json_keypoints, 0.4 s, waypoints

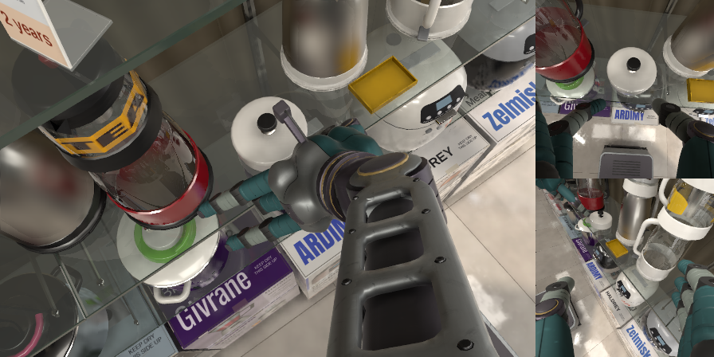R 622 -454 1294, 54 61 -59, 80 -58 13, 202, tips 0 -119 232, 37 116 235, 0 116 235, -37 116 235. L 729 108 1164, 56 -1 -83, 7 -100 6, 93, tips 0 70 232, 37 -164 207, 0 -51 235, -37 -164 207. Camera 475 248 1860, 35 -12 -93, -56 -83 -10
{"right": {"points": [558.1, -526.4, 1365.0, 533.5, -389.3, 1279.6, 711.4, -518.3, 1309.1], "thumb": [0.0, -119.0, 232.1], "index": [36.8, 116.3, 234.7], "middle": [0.0, 116.3, 234.7], "ring": [-36.8, 116.3, 234.7]}, "left": {"points": [661.5, 109.1, 1263.9, 732.6, 52.1, 1167.6, 724.7, 164.4, 1161.3], "thumb": [0.0, 70.2, 232.0], "index": [36.8, -163.8, 207.1], "middle": [0.0, -50.9, 234.8], "ring": [-36.8, -163.9, 207.0]}}

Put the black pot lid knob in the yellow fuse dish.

{"right": {"points": [558.1, -527.0, 1364.8, 533.3, -389.9, 1279.6, 711.4, -518.5, 1309.0]}, "left": {"points": [710.4, 59.9, 1258.4, 799.4, 42.1, 1166.9, 768.8, 130.7, 1167.9], "thumb": [0.0, 51.8, 232.0], "index": [36.9, -164.2, 206.9], "middle": [0.0, -48.9, 234.8], "ring": [-36.9, -164.2, 206.9]}}
